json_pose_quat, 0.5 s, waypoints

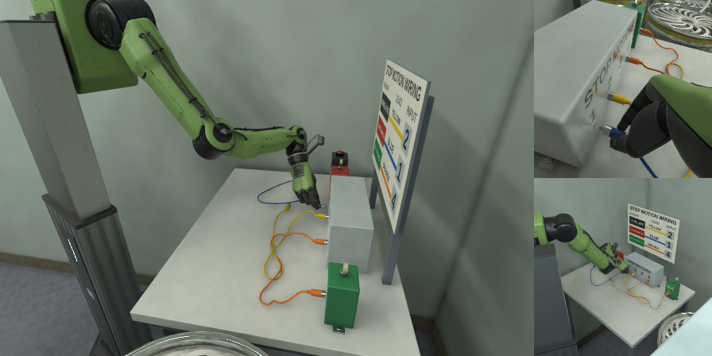R 368 -544 916, 25 -31 -92, -90 -43 -10, 2, tips 17 35 125, 16 59 125, 7 45 63, -10 43 57. Base. Camera -337 -923 1406, 69 57 -45, 63 -78 -2
{"arm": {"position": [0.368, -0.544, 0.916], "rotation": [0.064, 0.823, -0.530, 0.194], "gripper": 0.002, "thumb": [0.017, 0.035, 0.125], "index": [0.016, 0.059, 0.125], "middle": [0.007, 0.045, 0.063], "ring": [-0.010, 0.043, 0.057]}, "base": [0.000, 0.000, 0.000]}

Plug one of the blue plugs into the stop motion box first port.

{"arm": {"position": [0.370, -0.548, 0.917], "rotation": [0.060, 0.835, -0.514, 0.188], "gripper": 0.000, "thumb": [0.017, 0.046, 0.122], "index": [0.018, 0.048, 0.121], "ring": [-0.010, 0.043, 0.056]}}
